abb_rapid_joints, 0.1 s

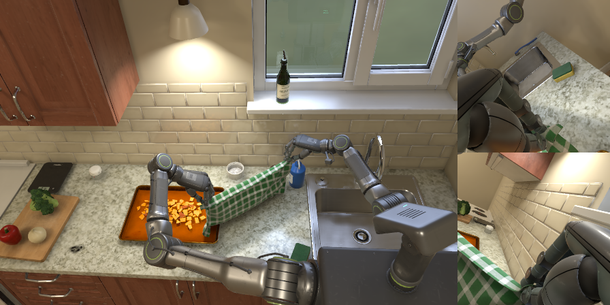R joints 66 -8 41 65 -57 -52, 798 225 1155, 6 58 -81, 36 75 56, 0, tips 17 45 149, 26 61 150, 4 58 150, -15 58 144, -33 60 130. L joints 27 66 74 111 -106 -84, 542 563 1152, 5 -18 -98, 3 98 -17, 0, tips 18 -46 149, 26 -61 150, 4 -59 149, -15 -57 145, -33 -60 130. Torso joints 875. Camera -384 311 2292, 73 11 -68, 9 -99 -7
T_ROB_R: MoveAbsJ [66.1,-8.0,40.9,65.3,-57.3,-52.4], vmax, fine, tool0;
T_ROB_R: g_MoveTo 0.0;
T_ROB_R: Set_thumb [16.8,45.1,148.9];
T_ROB_R: Set_index [25.5,60.6,149.7];
T_ROB_R: Set_middle [4.4,58.2,149.5];
T_ROB_R: Set_ring [-15.0,57.6,144.2];
T_ROB_R: Set_little [-32.9,60.1,130.4];
T_ROB_L: MoveAbsJ [26.8,65.7,74.0,111.0,-106.0,-84.1], vmax, fine, tool0;
T_ROB_L: g_MoveTo 0.0;
T_ROB_L: Set_thumb [17.6,-46.4,149.0];
T_ROB_L: Set_index [25.9,-61.2,149.9];
T_ROB_L: Set_middle [4.5,-58.7,148.8];
T_ROB_L: Set_ring [-14.9,-57.4,145.0];
T_ROB_L: Set_little [-33.0,-59.9,129.9];
Set_torso [874.6];

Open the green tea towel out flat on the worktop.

T_ROB_R: MoveAbsJ [57.4,-8.8,53.2,58.8,-64.0,-49.8], vmax, fine, tool0;
T_ROB_R: Set_thumb [18.4,57.9,145.3];
T_ROB_R: Set_index [24.3,51.7,146.8];
T_ROB_R: Set_middle [4.8,55.4,147.9];
T_ROB_R: Set_little [-32.7,60.6,130.4];
T_ROB_L: MoveAbsJ [19.8,65.1,82.8,111.0,-102.5,-82.4], vmax, fine, tool0;
T_ROB_L: Set_thumb [18.6,-59.8,144.9];
T_ROB_L: Set_index [24.5,-51.4,146.6];
T_ROB_L: Set_middle [4.8,-57.2,147.6];
T_ROB_L: Set_little [-32.9,-60.7,129.9];
